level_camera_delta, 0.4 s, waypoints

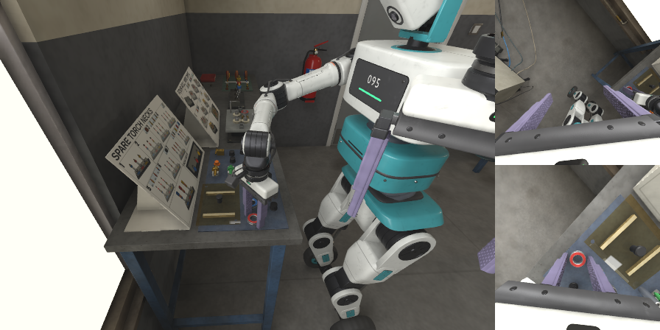R 24 527 454, 0 100 0, -61 0 79, 49. L 205 219 173, 0 100 0, -84 0 55, 128. Base. Camera 542, 0 59 81, 100 -1 0

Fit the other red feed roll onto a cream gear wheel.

R500500500500500500497 L500500500500500500500 B500500500
